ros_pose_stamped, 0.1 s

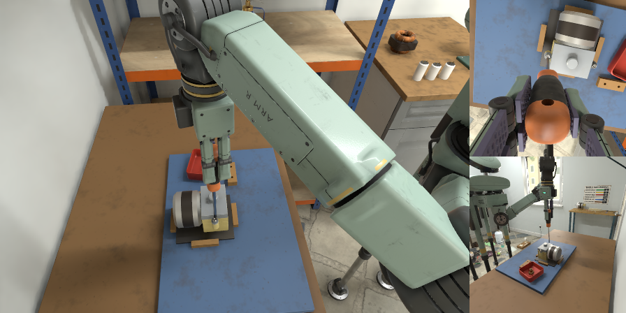R 667 -97 258, 0 1 -100, 6 -100 -1, 31. Camera 710 239 632, -16 -67 -73, -97 23 0
pose: {position: {x: 0.6671, y: -0.0974, z: 0.2581}, orientation: {x: -1.000, y: -0.029, z: 0.002, w: 0.003}}
gripper: {position: 0.0311}

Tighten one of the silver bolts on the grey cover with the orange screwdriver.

pose: {position: {x: 0.6677, y: -0.0996, z: 0.2581}, orientation: {x: -0.962, y: -0.274, z: -0.002, w: 0.001}}
gripper: {position: 0.0200}
